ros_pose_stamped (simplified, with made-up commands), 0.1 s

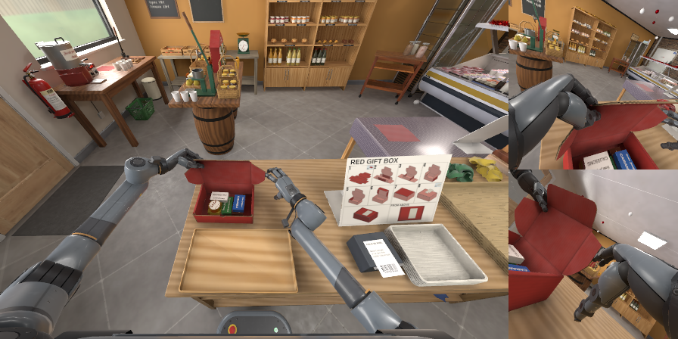R 595 -78 944, 64 38 -67, 58 34 74, 96, tips 17 -12 122, 29 105 124, 6 107 125, -18 107 121. L 641 219 1029, 4 -84 -54, -99 3 -11, 0, tips 17 -38 123, 24 -51 124, 6 -51 124, -13 -51 121. Base. Head 0 46. Camera 130 -1 1522, 70 0 -72, 0 -100 0
right_pose: {position: {x: 0.5954, y: -0.0778, z: 0.9441}, orientation: {x: 0.455, y: 0.792, z: 0.353, w: 0.201}}
right_gripper: {position: 0.0960}
right_thumb: {thumb_x: 0.0172, thumb_y: -0.0123, thumb_z: 0.1221}
right_index: {index_x: 0.0290, index_y: 0.1055, index_z: 0.1236}
right_middle: {middle_x: 0.0056, middle_y: 0.1069, middle_z: 0.1246}
right_ring: {ring_x: -0.0180, ring_y: 0.1069, ring_z: 0.1209}
left_pose: {position: {x: 0.6410, y: 0.2192, z: 1.0290}, orientation: {x: 0.592, y: -0.647, z: 0.368, w: 0.307}}
left_gripper: {position: 0.0000}
left_thumb: {thumb_x: 0.0172, thumb_y: -0.0378, thumb_z: 0.1229}
left_index: {index_x: 0.0238, index_y: -0.0507, index_z: 0.1242}
left_middle: {middle_x: 0.0056, middle_y: -0.0509, middle_z: 0.1242}
left_ring: {ring_x: -0.0129, ring_y: -0.0506, ring_z: 0.1209}
base: {forward: 0.0000, left: 0.0000, turn_left: 0.000}
head: {pan: -0.001, tilt: 0.801}

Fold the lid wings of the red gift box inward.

right_pose: {position: {x: 0.5848, y: -0.0670, z: 0.9418}, orientation: {x: 0.448, y: 0.797, z: 0.354, w: 0.199}}
right_thumb: {thumb_x: 0.0173, thumb_y: -0.0126, thumb_z: 0.1221}
right_index: {index_x: 0.0293, index_y: 0.1060, index_z: 0.1240}
right_middle: {middle_x: 0.0056, middle_y: 0.1071, middle_z: 0.1245}
right_ring: {ring_x: -0.0176, ring_y: 0.1071, ring_z: 0.1209}
left_pose: {position: {x: 0.6414, y: 0.2186, z: 1.0279}, orientation: {x: 0.593, y: -0.647, z: 0.367, w: 0.308}}
left_thumb: {thumb_x: 0.0231, thumb_y: -0.0736, thumb_z: 0.1032}
left_index: {index_x: 0.0218, index_y: -0.0290, index_z: 0.1123}
left_middle: {middle_x: 0.0056, middle_y: -0.0398, middle_z: 0.1181}
left_ring: {ring_x: -0.0120, ring_y: -0.0454, ring_z: 0.1184}
base: {forward: 0.0001, left: 0.0000, turn_left: 0.000}
head: {pan: 0.000, tilt: 0.801}
